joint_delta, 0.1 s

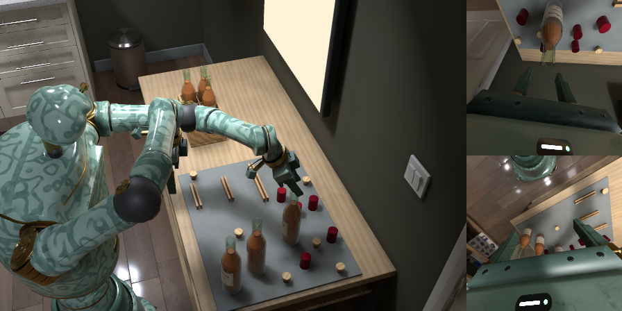R joints 135 5 -96 98 159 -101 119, 346 45 1180, 0 0 -100, 0 100 0, 110. L joints 95 8 -71 57 87 -100 77, 694 71 1092, 50 0 -87, -1 100 0, 46. Torso joints 333. Base. Camera 499 -907 2161, 1 72 -69, 100 -2 -1

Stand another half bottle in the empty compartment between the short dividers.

L494502498504495505501500 B500500500
